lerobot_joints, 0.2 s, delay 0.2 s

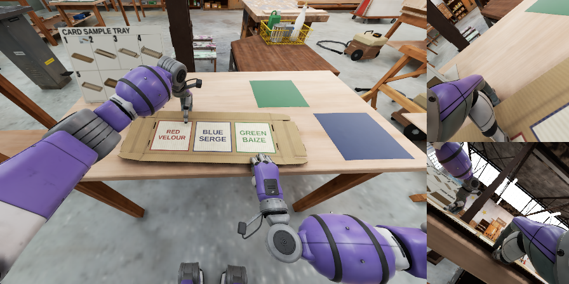R joints 61 52 -98 131 -64 -87 102, 415 -120 857, 80 3 -60, 60 4 80, 0, tips 14 41 124, 20 56 125, 2 56 126, -12 55 122. L joints 93 20 -57 59 46 -78 32, 661 135 848, -26 0 -96, -96 -1 26, 45, tips 14 17 121, 20 -42 116, 5 -44 116, -11 -45 114. Torso joints 400. Base. Camera 172 3 1273, 62 3 -78, 4 -100 0
{"right_j1.pos": 61.0, "right_j2.pos": 52.1, "right_j3.pos": -98.4, "right_j4.pos": 131.0, "right_j5.pos": -64.4, "right_j6.pos": -86.9, "right_j7.pos": 101.8, "right_grip.pos": 0, "right_thumb_x.pos": 14.4, "right_thumb_y.pos": 40.8, "right_thumb_z.pos": 124.3, "right_index_x.pos": 20.2, "right_index_y.pos": 56.3, "right_index_z.pos": 125.5, "right_middle_x.pos": 2.5, "right_middle_y.pos": 56.2, "right_middle_z.pos": 125.8, "right_ring_x.pos": -12.5, "right_ring_y.pos": 54.7, "right_ring_z.pos": 122.1, "left_j1.pos": 93.0, "left_j2.pos": 19.6, "left_j3.pos": -56.6, "left_j4.pos": 59.4, "left_j5.pos": 45.7, "left_j6.pos": -78.1, "left_j7.pos": 31.9, "left_grip.pos": 47, "left_thumb_x.pos": 14.3, "left_thumb_y.pos": 16.8, "left_thumb_z.pos": 121.0, "left_index_x.pos": 20.1, "left_index_y.pos": -42.1, "left_index_z.pos": 116.3, "left_middle_x.pos": 4.5, "left_middle_y.pos": -44.5, "left_middle_z.pos": 116.0, "left_ring_x.pos": -11.0, "left_ring_y.pos": -45.4, "left_ring_z.pos": 114.4, "t1.pos": 400.1, "forward.pos": 0.0, "left.pos": 0.0, "turn_left.pos": 0.0}

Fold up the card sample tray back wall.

{"right_j1.pos": 62.0, "right_j2.pos": 53.0, "right_j3.pos": -97.3, "right_j4.pos": 133.6, "right_j5.pos": -59.2, "right_j6.pos": -86.0, "right_j7.pos": 99.9, "right_grip.pos": 24, "right_thumb_x.pos": 14.5, "right_thumb_y.pos": 25.4, "right_thumb_z.pos": 124.0, "right_index_x.pos": 20.3, "right_index_y.pos": 69.4, "right_index_z.pos": 125.5, "right_middle_x.pos": 3.4, "right_middle_y.pos": 67.5, "right_middle_z.pos": 125.8, "right_ring_x.pos": -11.5, "right_ring_y.pos": 65.0, "right_ring_z.pos": 121.0, "left_j1.pos": 89.7, "left_j2.pos": 25.2, "left_j3.pos": -58.9, "left_j4.pos": 71.4, "left_j5.pos": 40.6, "left_j6.pos": -73.1, "left_j7.pos": 39.6, "left_grip.pos": 33, "left_thumb_x.pos": 6.6, "left_thumb_y.pos": 10.0, "left_thumb_z.pos": 122.5, "left_index_x.pos": 20.2, "left_index_y.pos": -37.9, "left_index_z.pos": 114.2, "left_middle_x.pos": 4.5, "left_middle_y.pos": -44.6, "left_middle_z.pos": 116.0, "left_ring_x.pos": -11.1, "left_ring_y.pos": -45.5, "left_ring_z.pos": 114.2, "t1.pos": 400.5, "forward.pos": -0.1, "left.pos": 0.1, "turn_left.pos": 0.0}
